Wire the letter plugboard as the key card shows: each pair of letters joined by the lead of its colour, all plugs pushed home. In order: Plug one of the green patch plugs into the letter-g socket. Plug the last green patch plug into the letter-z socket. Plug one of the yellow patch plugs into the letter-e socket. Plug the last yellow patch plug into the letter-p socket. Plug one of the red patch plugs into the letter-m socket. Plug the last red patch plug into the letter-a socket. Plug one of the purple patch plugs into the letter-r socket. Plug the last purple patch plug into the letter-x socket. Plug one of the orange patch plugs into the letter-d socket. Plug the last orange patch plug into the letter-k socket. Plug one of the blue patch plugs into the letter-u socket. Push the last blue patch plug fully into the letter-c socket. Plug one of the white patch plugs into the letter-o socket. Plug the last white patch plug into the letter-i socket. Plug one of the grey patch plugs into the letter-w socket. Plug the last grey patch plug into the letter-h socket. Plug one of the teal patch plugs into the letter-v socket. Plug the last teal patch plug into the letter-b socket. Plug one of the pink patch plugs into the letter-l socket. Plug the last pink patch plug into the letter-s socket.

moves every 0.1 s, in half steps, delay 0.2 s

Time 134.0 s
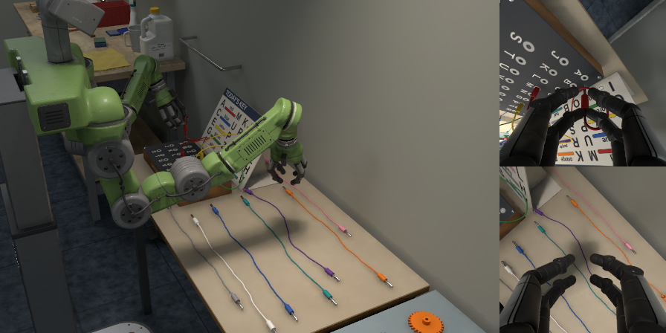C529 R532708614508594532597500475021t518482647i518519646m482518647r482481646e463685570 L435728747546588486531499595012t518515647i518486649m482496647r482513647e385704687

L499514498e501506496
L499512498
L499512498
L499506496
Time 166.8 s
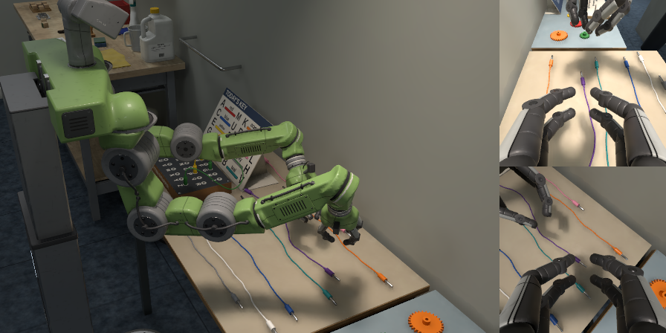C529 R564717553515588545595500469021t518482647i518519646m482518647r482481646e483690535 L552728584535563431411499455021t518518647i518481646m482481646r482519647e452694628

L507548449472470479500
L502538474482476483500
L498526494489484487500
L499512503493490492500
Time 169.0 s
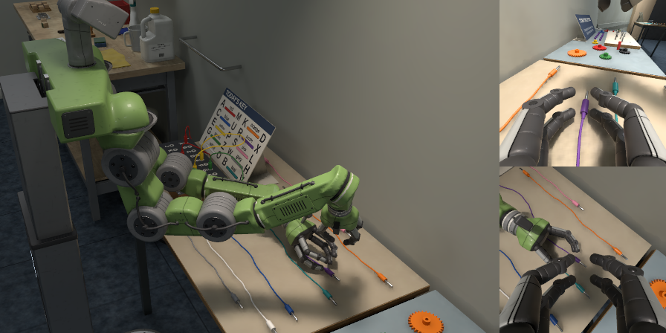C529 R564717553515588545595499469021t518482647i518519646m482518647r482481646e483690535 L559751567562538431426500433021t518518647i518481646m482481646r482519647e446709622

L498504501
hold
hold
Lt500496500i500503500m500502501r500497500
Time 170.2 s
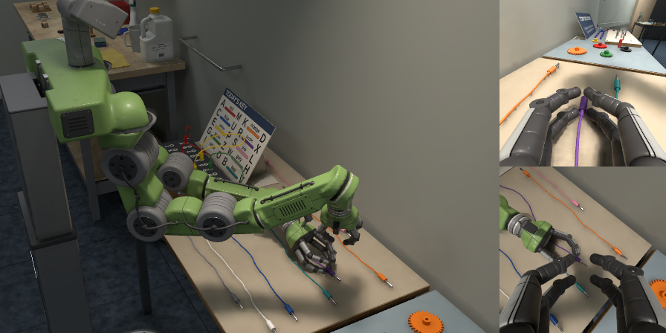C529 R564717553516588545595499469021t518482647i518519646m482518647r482481646e483690535 L559752566563537432426500432000t518507647i518491647m482489647r482513648e446709621

Li500502499m500502499r500498499
Lt500495497i500507496m500507496r500492496
Lt500490495i500514493m500515493r500485493
Lt500485492i500520489m500522489r500478489
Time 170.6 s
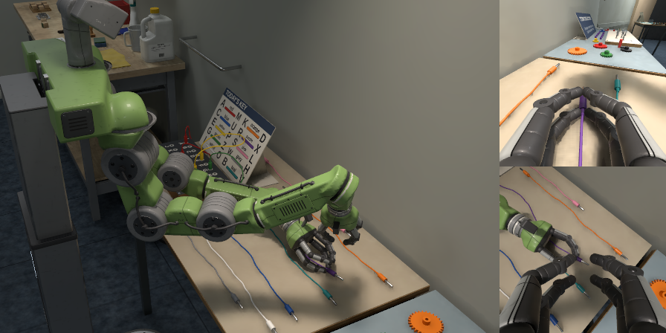C529 R564717553515588545595499469021t518482647i518519646m482518647r482481646e483690535 L560752567563537432426500432000t518505647i518493647m482490647r482510647e446709621

R496494501502500499500 L494504502t500485492i500521488m500523488r500478488
R491480505510500497500 Li500521489
R483462507517498495500 L494500502
R480438509529494491500 L494484502r500478489
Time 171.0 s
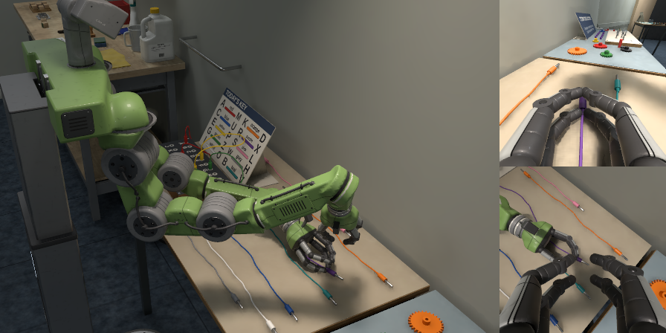C529 R564715553516586548595500469021t518482647i518519646m482518647r482481646e483690535 L560752566563537432426500432000t518504646i518494646m482492646r482509646e446709621

R478420509538492488500 L497462499503500503500
R478408509544492488500 L504434492508500506500
R476398510551492488500 L510418484514502512500e519456488
R476396510553492487500 L521416468524504522500
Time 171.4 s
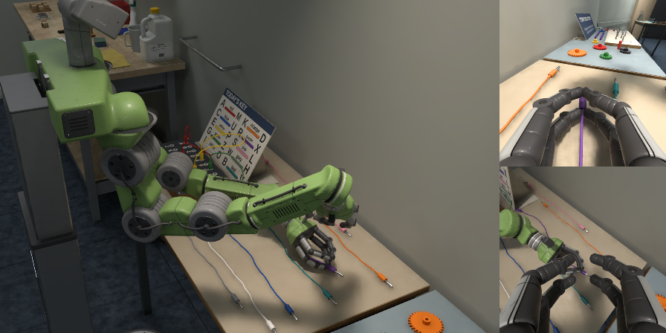C529 R560699556520570569596499473021t518482647i518519646m482518647r482481646e479687530 L560745566562541433426500433000t518504646i518494646m482492647r482509647e446707621

R476402512551490488500 L532420450529502526500
R480414515545492490500 L533434433
R481424514536494493500 L526450423503498501500
R485444513524496497500 L510464434491498492500
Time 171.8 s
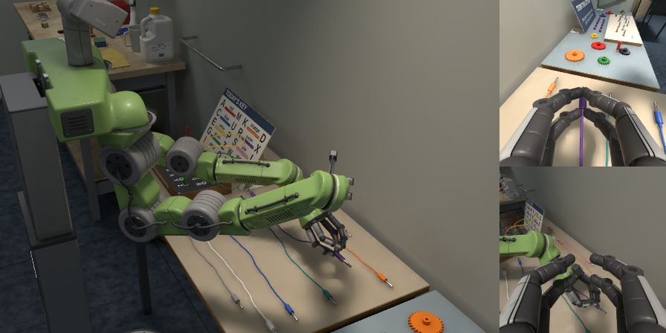C529 R555678559520539590598499478021t518482647i518519646m482518647r482481646e476684527 L566730556554559439425500434000t518504646i518494646m482492647r482509647e457687613

R487462512514496498500 L499468456488498487500
R490480509 L489482499494504494500
R495492506 L484494541505512503500
R499498503 L477500574517520514500
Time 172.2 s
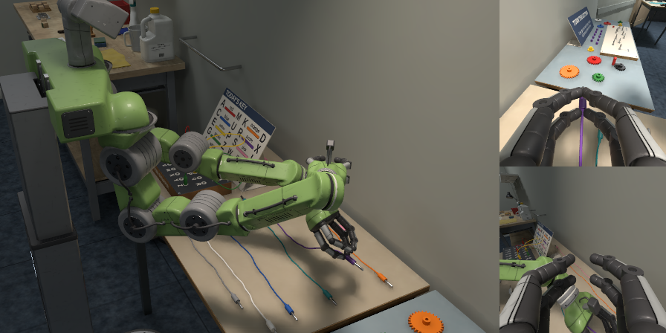C529 R553669561519528594598500480021t518482647i518519646m482518647r482481646e475683527 L568724546556553436425500434000t518504646i518494646m482492647r482509647e458685609

L470506596528526521500
L466502605535526525500
Re502498499 L460502605539526525500e532448530
L455500602543526524500e528454523
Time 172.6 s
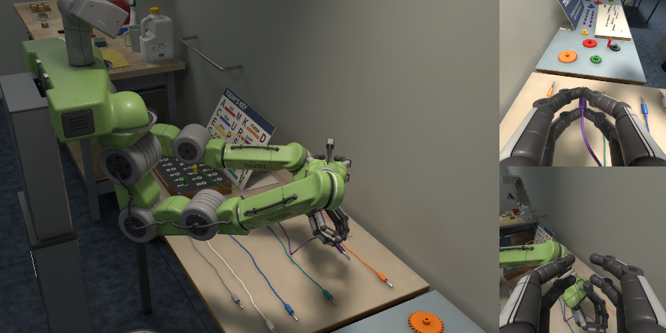C529 R554669561519528594598500481021t518482647i518519646m482518647r482481646e476683526 L562725565538570440415501447000t518504646i518494646m482492646r482509647e462678617

L452502599545526523500
L447498597545526522500
L442500596546526519500
L437498593545528515500
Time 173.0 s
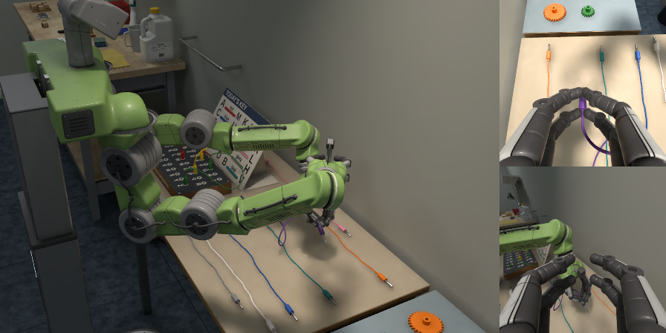C529 R554669561519528594598500480021t518482647i518519646m482518647r482481646e475683526 L552726586516590461407501464000t518504646i518494646m482492646r482509647e465669621

L432496591544528513500
L429494586542528512500
L428492584540530508500
L423492581538532507500
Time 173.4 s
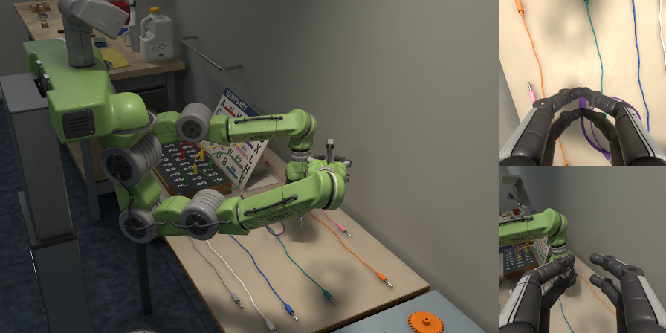C529 R554669561519528594598500481021t518482647i518519646m482518647r482481646e476683526 L539726606503599489401501483000t518504646i518494646m482492647r482509647e460668622

L420490578535532506500
L417488577532532502500
L417486575528534502500
L414486573525536500500
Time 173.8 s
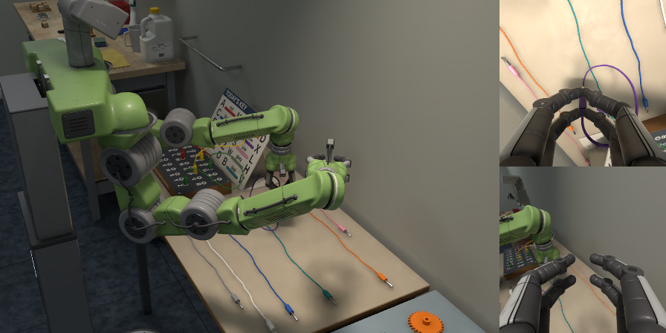C529 R554669561519528594598500481021t518482647i518519646m482518647r482481646e476683526 L523723624503599514400502506000t518504646i518494646m482492647r482509647e445675624

L411486570523536499500
L410484568520536498500
Re504510499 L408482567516538499500
L407482563512538498500
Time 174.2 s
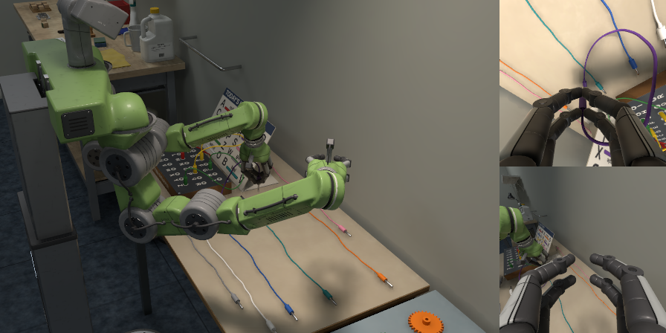C529 R553669561518528594598500481021t518482647i518519646m482518647r482481646e476683526 L505720639512595528406502533000t518504646i518494646m482492647r482509647e425685628

L404484562510540499500
L402484563508542499500
L402484561504544501500
L399488557503546501500
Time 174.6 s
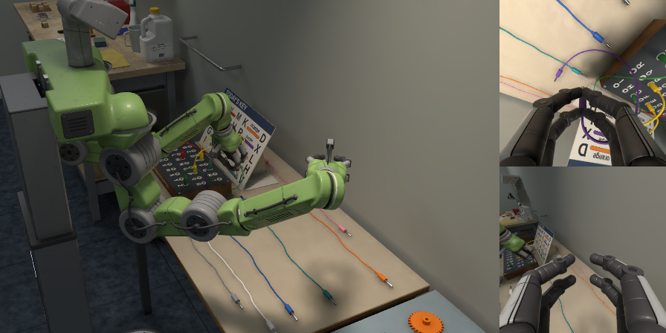C529 R553669561519528594598500481021t518482647i518519646m482518647r482481646e476684526 L486716653524592530420502560000t518504646i518494646m482492647r482509647e406700632

L399496553501546504500
L411510545499542504500
L431520534499536504500
L456528520499526504500
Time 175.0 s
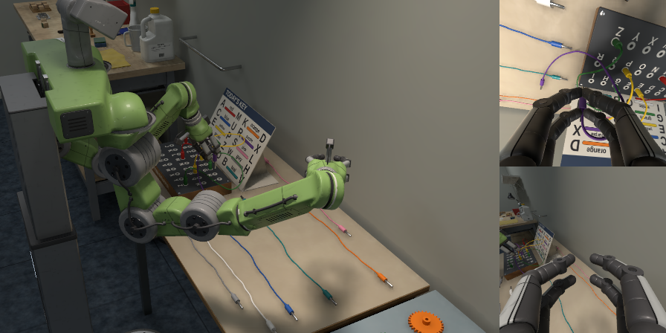C529 R553668561519528594598500481021t518482647i518519646m482518647r482481646e476684526 L466715664532592521443501582000t518504646i518494646m482492647r482509647e389705632

L478530509501514502500
L490520503
hold
hold
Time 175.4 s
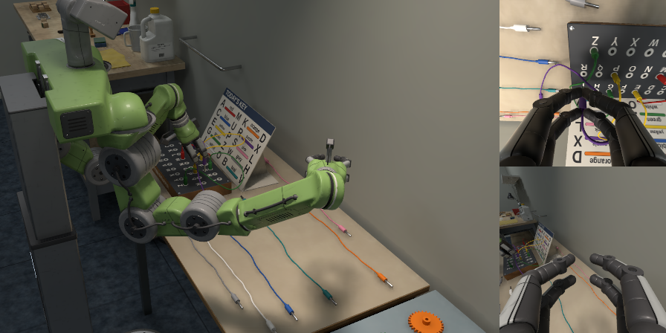C529 R554669561519528594598500481021t518482647i518519646m482518647r482481646e476684526 L461720666534593517454500589000t518504646i518494646m482492647r482509647e385710630

hold
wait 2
L498502501
hold
hold
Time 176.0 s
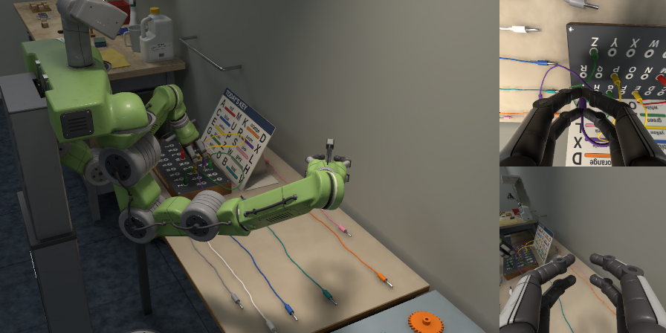C529 R553669561519528594598500480021t518482647i518519646m482518647r482481646e476684526 L460720666533593517454500589000t518504646i518494646m482492647r482509647e385710630

hold
Lt500506500i500496500m500514494r500487494
hold
Lt500507500i500496500
Lt500507501i500494501
hold
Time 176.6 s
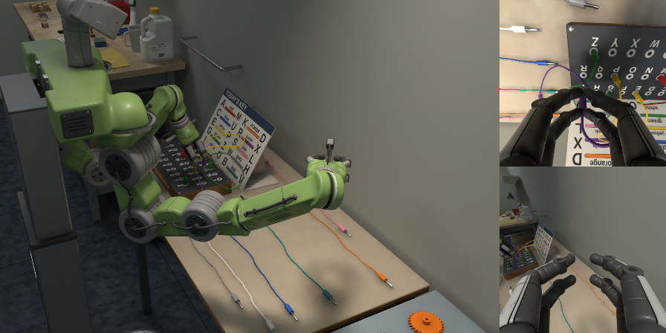C529 R553669561519528594598500480021t518482647i518519646m482518647r482481646e476684526 L460720666533593517454500589002t518509646i518491646m482492647r482509647e385710630

Lm500511495r500489495
hold
hold
hold
